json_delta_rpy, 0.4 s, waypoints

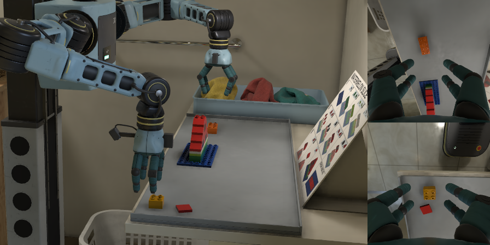R 309 -385 61, -3 0 -100, -3 100 0, 61, tips 19 -40 123, 19 38 122, -19 38 122, -19 -38 122. L 411 248 156, 0 0 -100, 99 -17 0, 55, tips 19 35 131, 19 -36 131, -19 -35 131, -19 36 131. Base. Camera 552 -1675 559, -12 96 -26, 99 13 3

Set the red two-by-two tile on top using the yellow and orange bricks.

{"right": {"grip": 1.00, "thumb": {"thumb_x": 0.0, "thumb_y": -26.0, "thumb_z": 8.0}, "index": {"index_x": 0.0, "index_y": 28.5, "index_z": 8.6}, "middle": {"middle_x": 0.0, "middle_y": 27.6, "middle_z": 8.5}, "ring": {"ring_x": 0.0, "ring_y": -28.4, "ring_z": 8.6}}, "left": {"thumb": {"thumb_x": 0.0, "thumb_y": 0.2, "thumb_z": 0.0}, "index": {"index_x": 0.0, "index_y": 0.1, "index_z": 0.0}, "middle": {"middle_x": 0.0, "middle_y": -0.1, "middle_z": -0.5}, "ring": {"ring_x": 0.0, "ring_y": -0.4, "ring_z": 0.0}}, "base": {"forward": -0.1, "left": 0.0, "turn_left": 0.0}}
